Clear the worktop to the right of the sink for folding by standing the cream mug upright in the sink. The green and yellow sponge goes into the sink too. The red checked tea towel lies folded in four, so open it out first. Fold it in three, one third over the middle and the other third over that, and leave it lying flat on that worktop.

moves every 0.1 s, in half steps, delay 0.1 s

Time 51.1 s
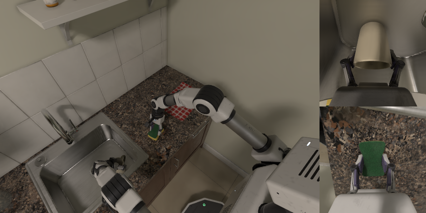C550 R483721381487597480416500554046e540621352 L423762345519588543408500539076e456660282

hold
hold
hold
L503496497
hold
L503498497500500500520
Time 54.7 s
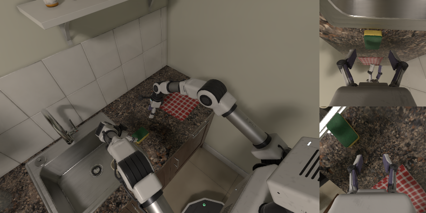C550 R476710411467594496488500599051e548624365 L448711369535585538427500568085e475634291

R541516574504556505500 L520512519
R539522572504556507493 L510504508
R539526572504558507500
R540526568504554507493 L501498498
R536524563506550507500
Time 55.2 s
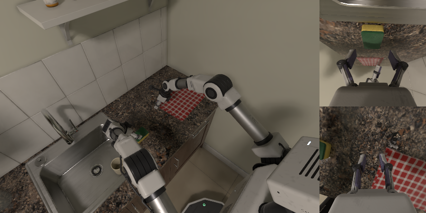C550 R486714431463592514537500593037e555625373 L452714375535585539427500568085e478637294

R529520552505542505500
R519512532503528503500
R511506516502514501500
hold
hold
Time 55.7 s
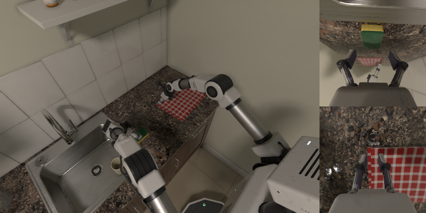C550 R492719442465590527563501578030e558628377 L452714375535585539427500568085e477637294

hold
hold
hold
R498496494 L500500494
hold
L500498494
